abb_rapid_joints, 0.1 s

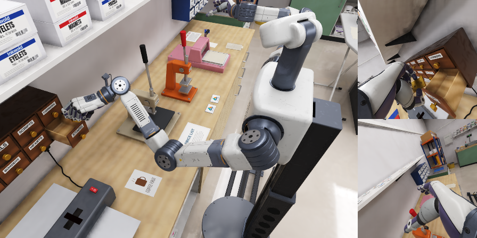R joints 40 108 -4 138 -130 89 -34, 435 -455 620, 92 -6 -39, 0 -99 15, 96, tips 15 -12 123, 21 106 124, 4 106 125, -13 107 122, -28 104 102. L joints 54 1 -16 80 133 90 -132, 730 286 413, 38 43 -82, -48 -67 -57, 15, tips 17 -25 107, 18 -66 108, 6 -44 64, -10 -41 57, -22 -41 52. Torso joints 855. Base. Camera 119 707 1043, 28 -65 -71, -92 -39 0
T_ROB_R: MoveAbsJ [39.5,108.1,-4.4,137.9,-129.5,89.0,-33.9], vmax, fine, tool0;
T_ROB_R: g_MoveTo 96.0;
T_ROB_R: Set_thumb [14.9,-11.9,123.1];
T_ROB_R: Set_index [21.1,105.6,124.2];
T_ROB_R: Set_middle [3.9,106.2,125.3];
T_ROB_R: Set_ring [-12.5,106.7,121.6];
T_ROB_R: Set_little [-28.1,104.4,102.2];
T_ROB_L: MoveAbsJ [54.5,1.1,-15.9,80.0,133.4,89.9,-132.1], vmax, fine, tool0;
T_ROB_L: g_MoveTo 14.7;
T_ROB_L: Set_thumb [17.3,-25.5,107.1];
T_ROB_L: Set_index [17.8,-66.0,108.3];
T_ROB_L: Set_middle [6.3,-44.4,64.5];
T_ROB_L: Set_ring [-10.3,-41.1,57.5];
T_ROB_L: Set_little [-21.5,-41.0,52.1];
Set_torso [855.3];
Set_base [0.0,0.0,0.0];

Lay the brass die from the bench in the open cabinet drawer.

T_ROB_R: MoveAbsJ [39.9,108.1,-4.7,137.9,-129.5,89.0,-34.0], vmax, fine, tool0;
T_ROB_L: MoveAbsJ [60.3,0.6,-12.0,69.1,136.6,86.8,-130.2], vmax, fine, tool0;
T_ROB_L: g_MoveTo 0.0;
T_ROB_L: Set_thumb [17.5,-27.5,105.3];
T_ROB_L: Set_index [17.7,-61.9,106.9];
T_ROB_L: Set_middle [6.3,-44.5,64.5];
T_ROB_L: Set_ring [-10.0,-41.0,57.7];
T_ROB_L: Set_little [-20.7,-40.2,52.6];
